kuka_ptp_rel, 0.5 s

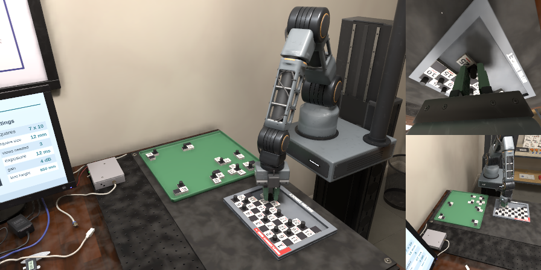R joints -26 32 122 0 26 145, 396 164 813, -1 0 -100, -87 49 1, 19. Torso joints 475. Base. Camera 936 817 1441, -39 -80 -45, -89 46 -4

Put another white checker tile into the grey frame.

PTP_REL {A1 0.13, A2 -3.45, A3 0.33, A4 -0.04, A5 3.08, A6 -0.09}
GRIP(25.7)
